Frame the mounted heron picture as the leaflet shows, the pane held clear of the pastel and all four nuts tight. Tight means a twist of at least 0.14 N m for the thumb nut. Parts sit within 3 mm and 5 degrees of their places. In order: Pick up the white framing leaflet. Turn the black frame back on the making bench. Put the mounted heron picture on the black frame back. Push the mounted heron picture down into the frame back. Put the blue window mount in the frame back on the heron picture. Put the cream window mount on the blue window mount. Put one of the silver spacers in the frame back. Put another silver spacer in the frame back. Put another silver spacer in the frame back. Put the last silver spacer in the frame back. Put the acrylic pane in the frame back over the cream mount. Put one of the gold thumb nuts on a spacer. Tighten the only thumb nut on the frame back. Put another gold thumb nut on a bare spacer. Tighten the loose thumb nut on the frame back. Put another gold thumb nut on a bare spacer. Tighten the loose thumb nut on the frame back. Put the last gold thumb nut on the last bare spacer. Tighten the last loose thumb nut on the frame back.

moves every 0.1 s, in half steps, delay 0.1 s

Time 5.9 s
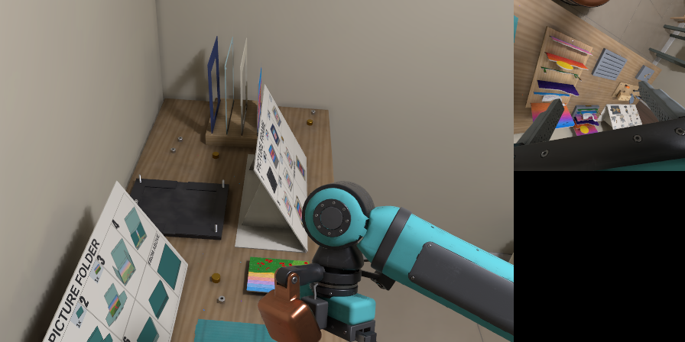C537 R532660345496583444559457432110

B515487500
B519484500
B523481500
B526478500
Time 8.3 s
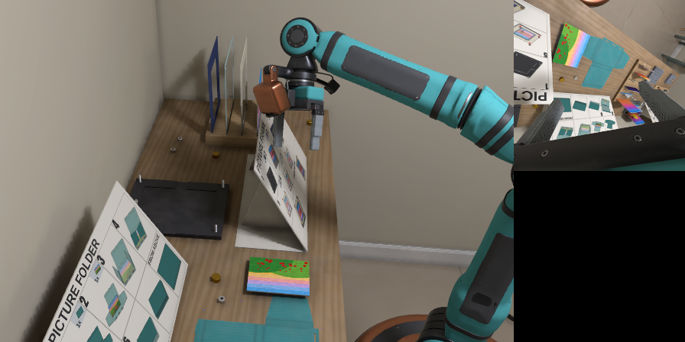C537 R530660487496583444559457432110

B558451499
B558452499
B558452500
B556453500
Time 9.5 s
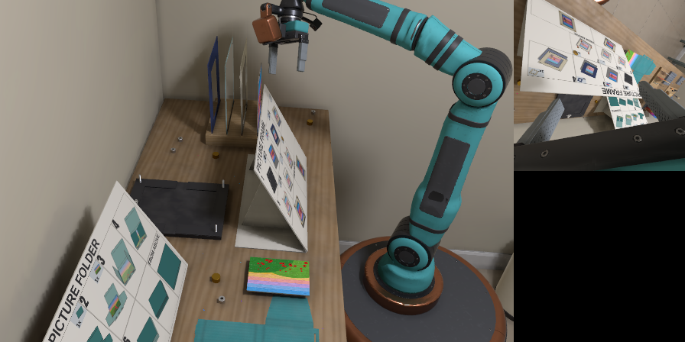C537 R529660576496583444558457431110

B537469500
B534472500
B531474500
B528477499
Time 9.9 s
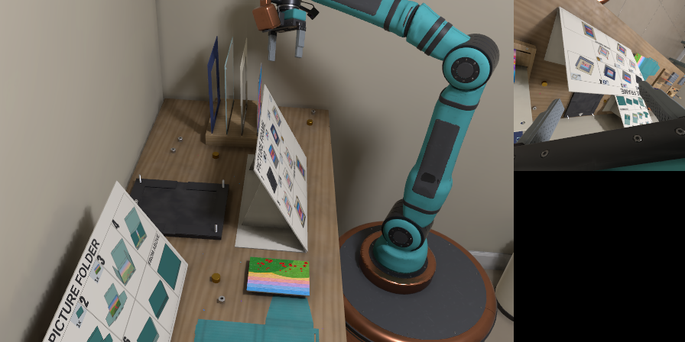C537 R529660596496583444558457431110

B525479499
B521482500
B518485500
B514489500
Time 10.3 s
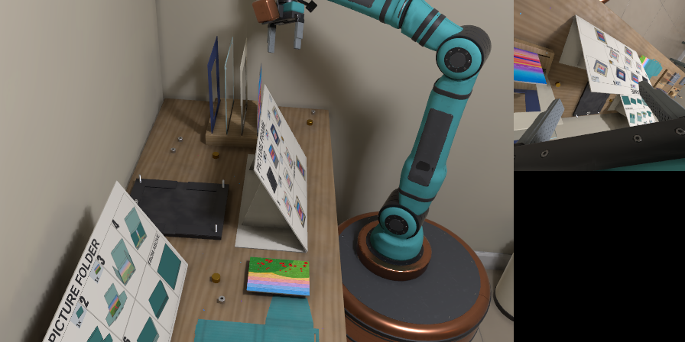C537 R529660609496583444558457431110

B511491500
B507494500
hold
hold
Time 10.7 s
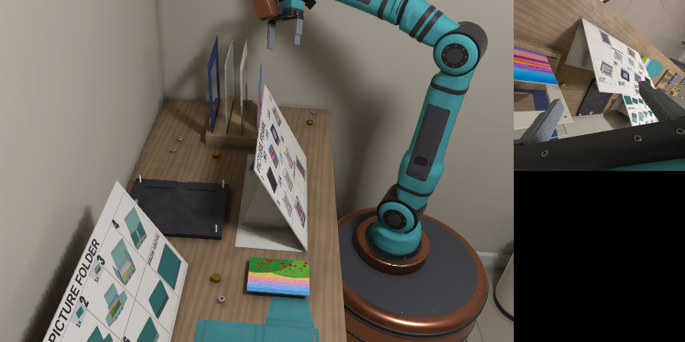C537 R529660615496583444558457431110

hold
hold
hold
R490500471497492500488
R478502439493482502467
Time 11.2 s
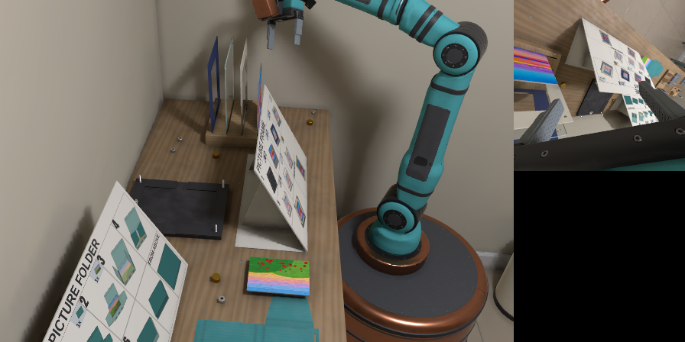C537 R529660614496583444558457431110

R461506401489472504500
R452510377485464505471
R446514360483458506500
R443516350481454506480
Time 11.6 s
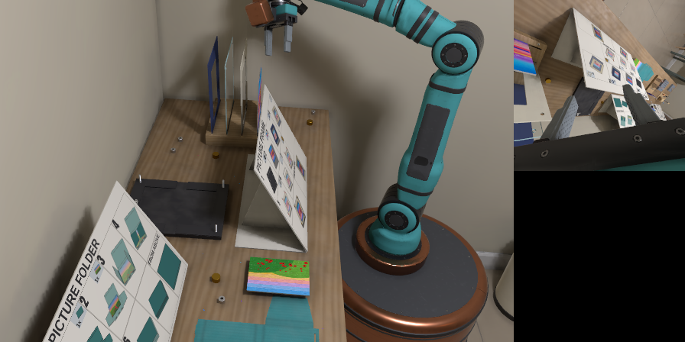C537 R524661602502580440567454441057

R442520346481454504500
R446520345479454504500
R452526345480456504500
R461530349479458502500
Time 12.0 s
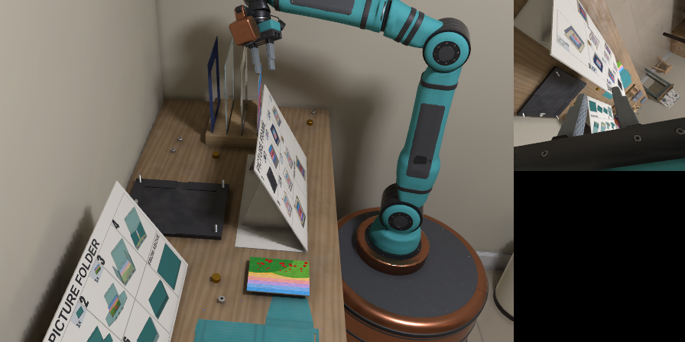C537 R514665577516574435580452465037

R477540360482464502500
R492546376485472500503
R508548405490482500500
R517544431494490501495
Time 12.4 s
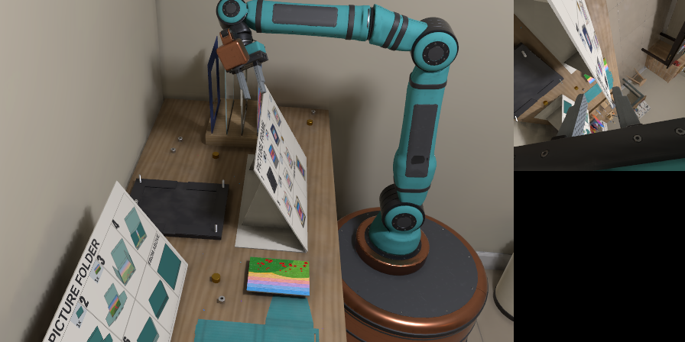C537 R509671554530568433586450488040

R516530458
hold
R505504492
hold
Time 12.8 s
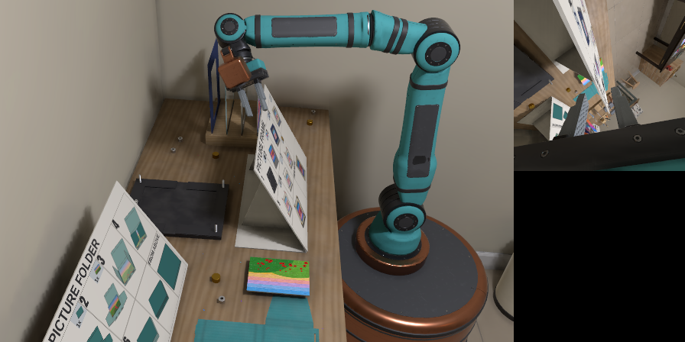C537 R511677545533566433586450493035

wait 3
R502498500
hold
hold
R509512489
R514524477
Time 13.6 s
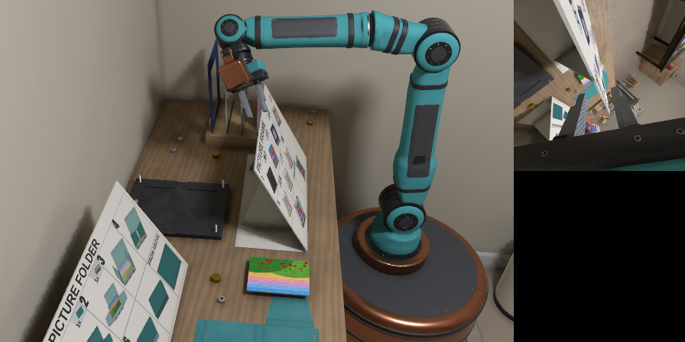C537 R511677545533566433586450493035

R519536466
R519540462
R517536465
R518530469
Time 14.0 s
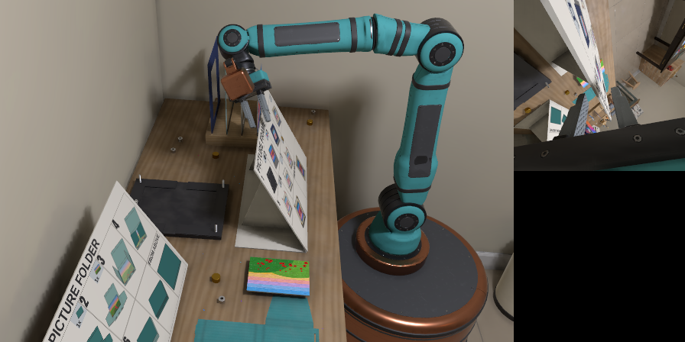C537 R513683540533566433586450493035

R514518477
hold
hold
R502498500500500500466
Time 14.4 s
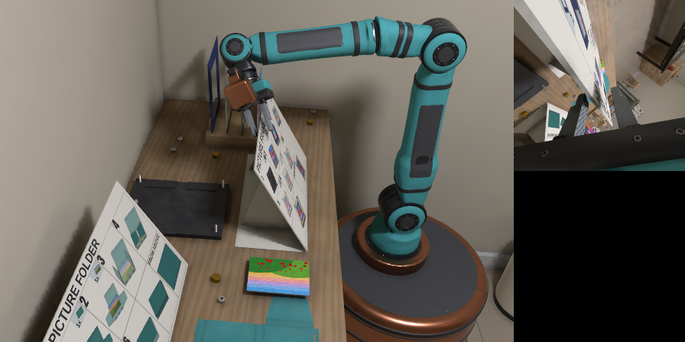C537 R515686536533566433586450493035

hold
hold
hold
hold
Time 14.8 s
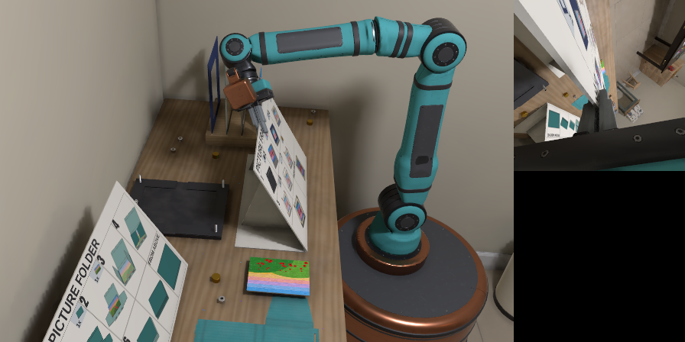C537 R515686536533566433586450493003

hold
R511490483
R519484464500502500500
R533484433
R541488412500504500500
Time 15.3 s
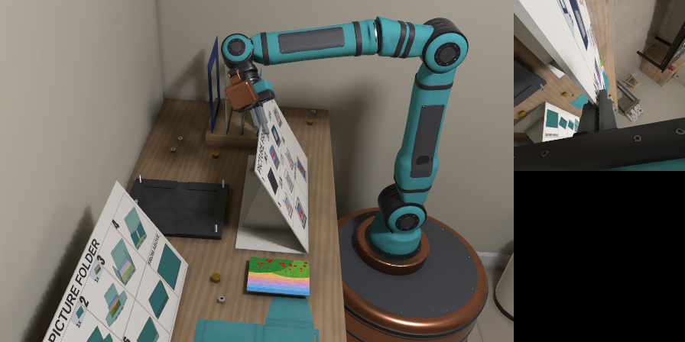C537 R516685533533566433586450493003

R544494398
R545496394500504498500
R546498391500504498500
R547502389500506498500
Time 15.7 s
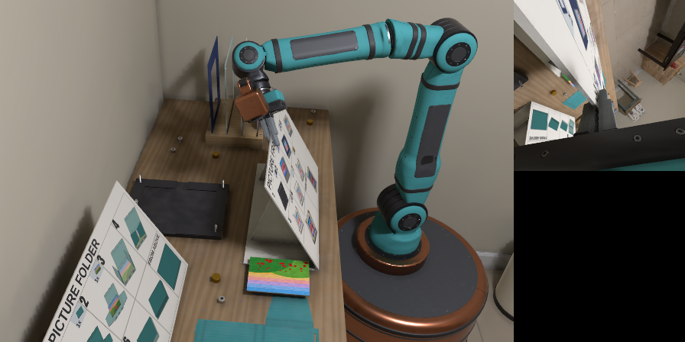C537 R522684518531568433587451490003

R553518373
R559524364491502495500
R556528357487502496500
R499500496500500500500 B500500500
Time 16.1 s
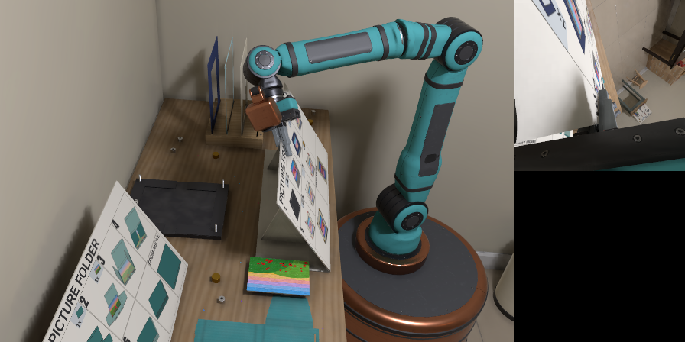C537 R529682505529570435586451486003

R498500498
hold
hold
hold
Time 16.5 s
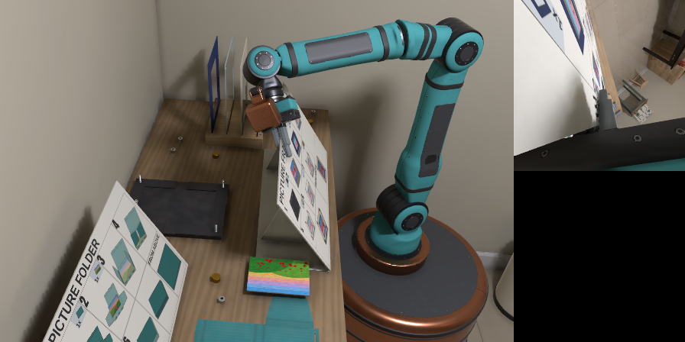C537 R528682504529570435586451486003

R502500500
R503500508
R503500520496498501500
R505500530
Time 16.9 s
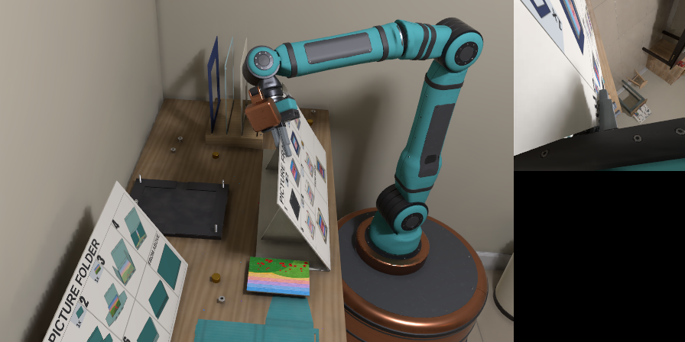C537 R528682505529570434586451486003

R504500540496496501500
R504502544496496499500
R503504548492494499500
R502506552490494499500
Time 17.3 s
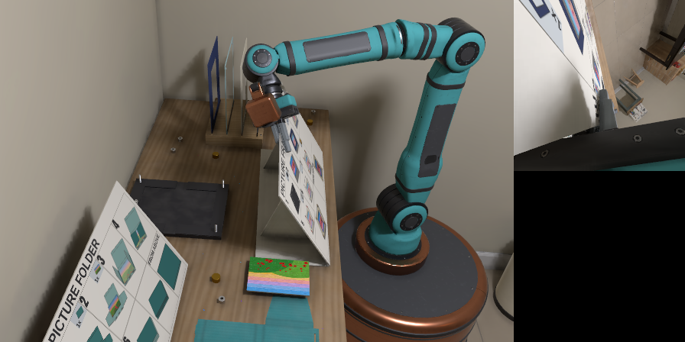C537 R528683511530568433587451490003

R502506554490494499500
R503510554490492499500
R502512554490492499500
R501514552488492499500
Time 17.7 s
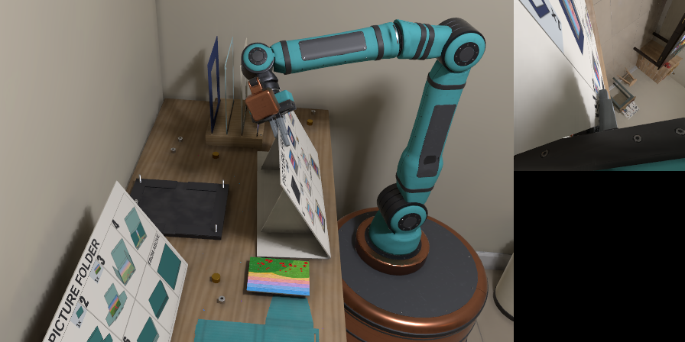C537 R528685520533563430587451496003

R500514550488494500500
R498516540490494500500
R498516530
R500510516
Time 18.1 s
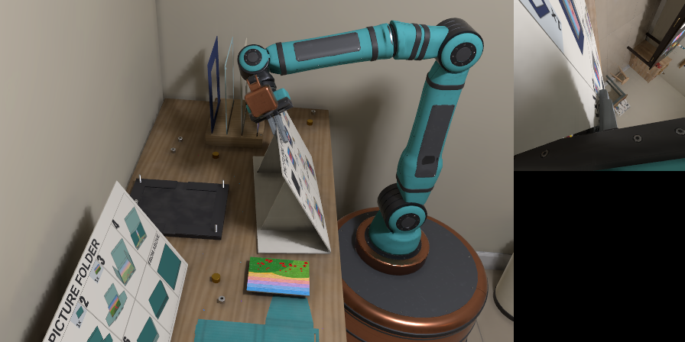C537 R528688528535558427587451503003

R502504508498498498500
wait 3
R502496500500500500500
hold
hold
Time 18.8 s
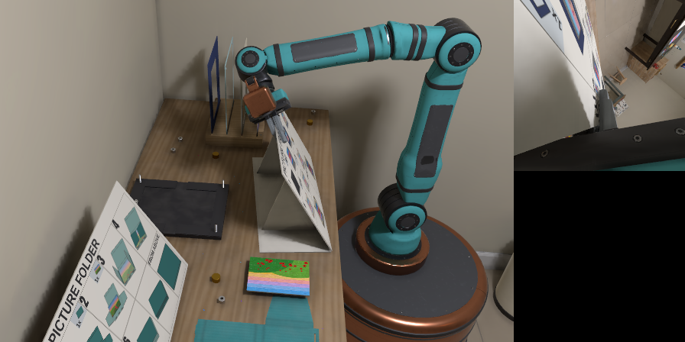C537 R527689529536557427587450504003

hold
R504498500500500500517
hold
hold
hold
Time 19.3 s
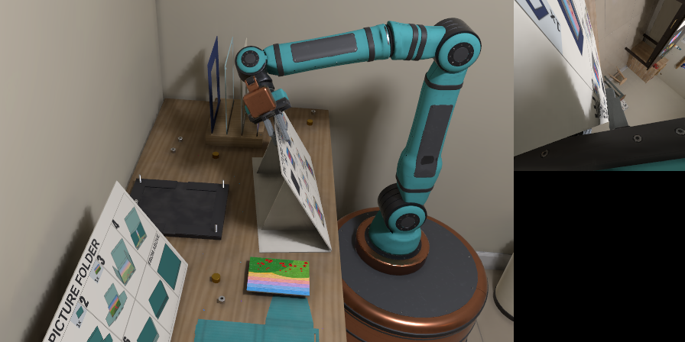C537 R527689529537557427587450504020

R502498498500500500514
hold
hold
hold
R502494504
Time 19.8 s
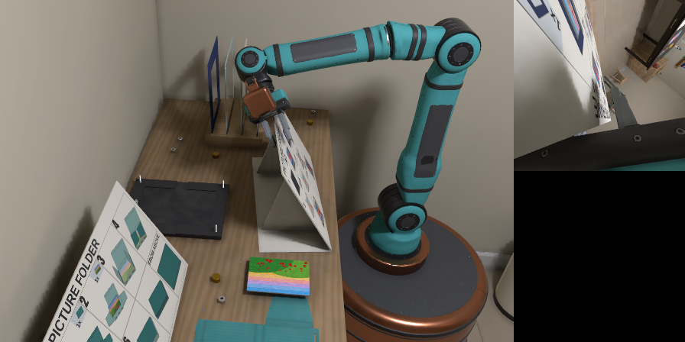C537 R527689529537557427586450504034

R497488516498500502500
R491480528
R484470539
R482466541
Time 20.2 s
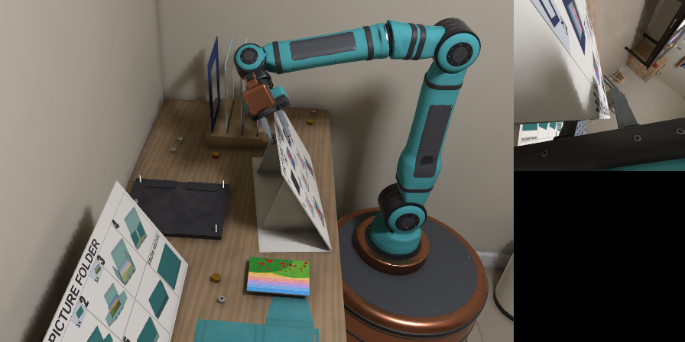C537 R526687532536557426587451504034

R484468537
R488474529
R495484518
hold
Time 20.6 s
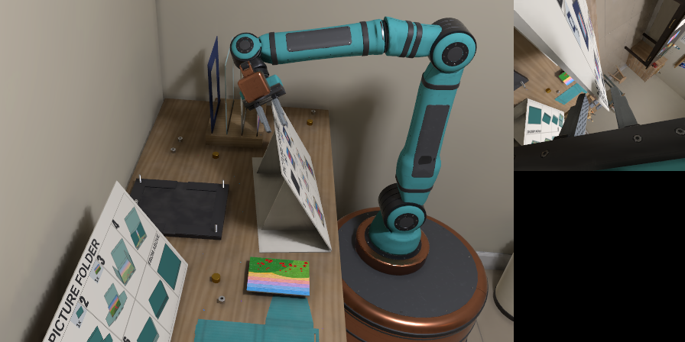C537 R523683538536557426587451504034

hold
hold
R482480505504506496500
R461462510510514493500
R437454519519524487500
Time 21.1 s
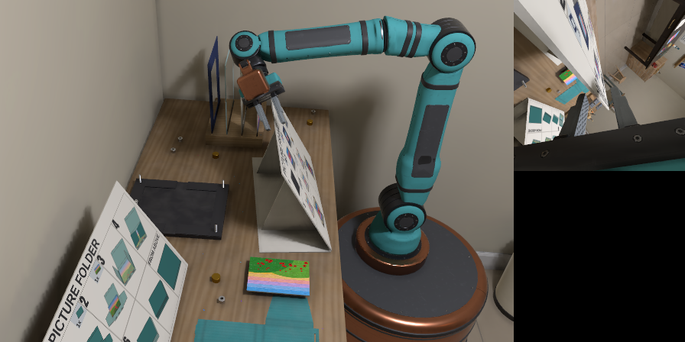C537 R522682539536557426587450504034

R426462529528534482500
R429496537537540481500
R441534545544542479500
R463562547547538482500
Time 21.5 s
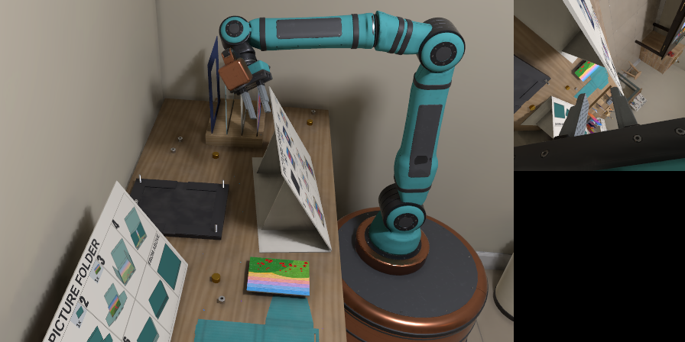C537 R511676543530564429581444483034

R480576547545534483500
R492568536536526488500
R498554529527518491500
R500530517517510496500
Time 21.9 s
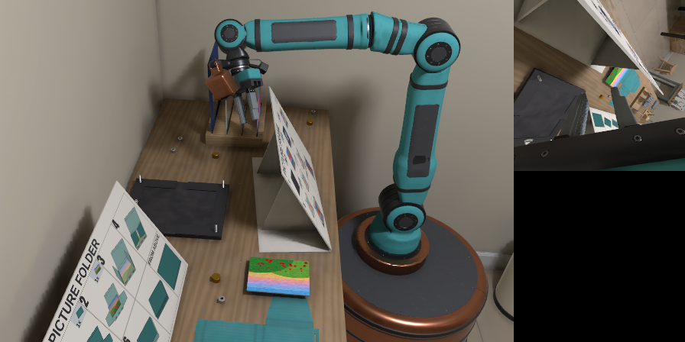C537 R506687550524577441568443454034

hold
R502504503
hold
hold
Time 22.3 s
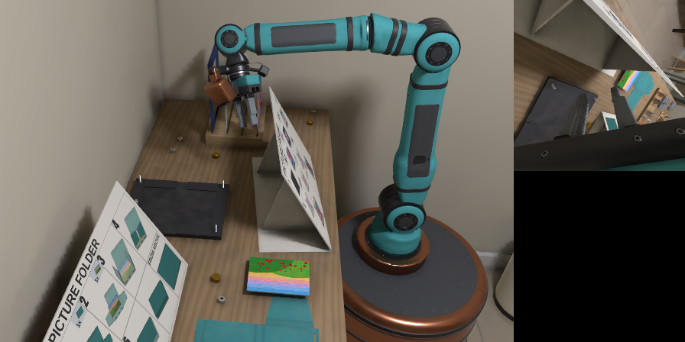C537 R505691552523581446565446447034

hold
B498502500
B493507500
B486515500
B478523500
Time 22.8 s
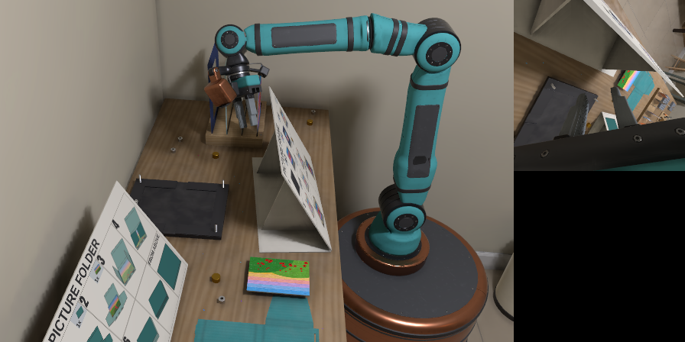C537 R505691551523581446565446447034

B471530500
B465536500
B460541500
B456545500
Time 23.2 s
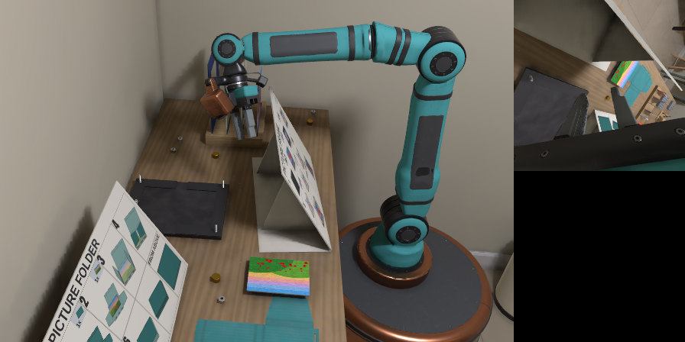C537 R504691534523581446565446447034

B453548499
B451549499
B451549500
B453548500
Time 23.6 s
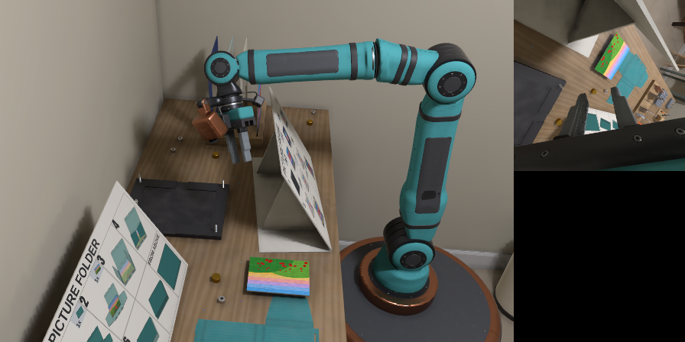C537 R501691507523581446565446447034

B456546500
B459542500
B464536500
B470530500
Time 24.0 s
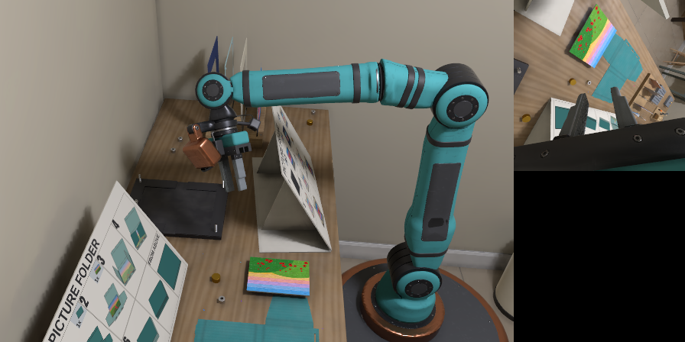C537 R498692480523581446565446447034

B477523500
B485516500
B493508500
hold
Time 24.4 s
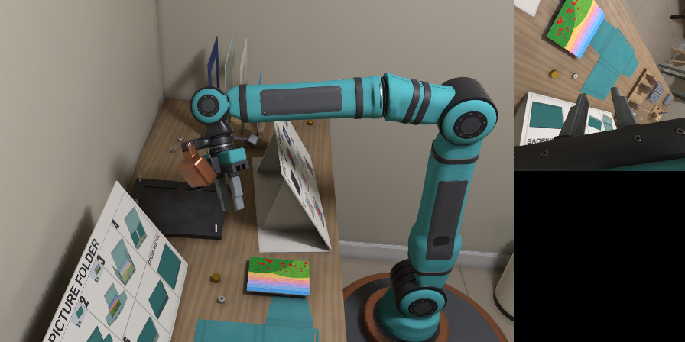C537 R497691465523581446565446447034

hold
hold
hold
R494506508506506501505
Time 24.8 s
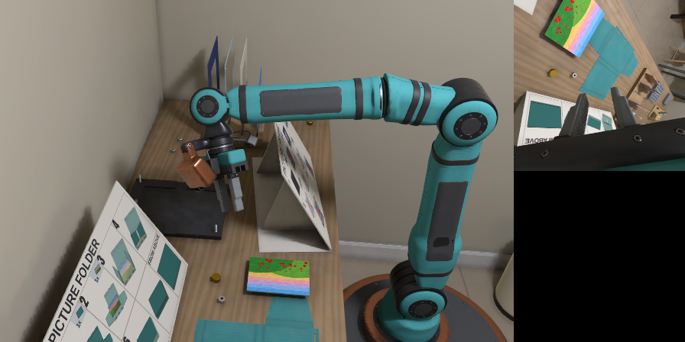C537 R497691465523581446565446447034

R484514521513514500500
R467528538520526499500
R456538553528534499505
R444548563534542500500
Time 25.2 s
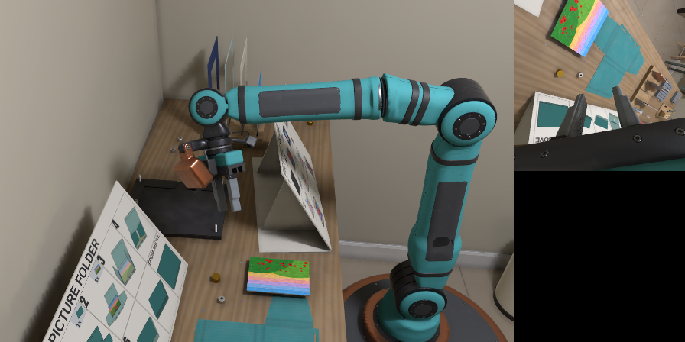C537 R494694468520584449561449440039

R436554572538548499505
R435560576540550500500
R434564579542552501503
R435566581542552502500
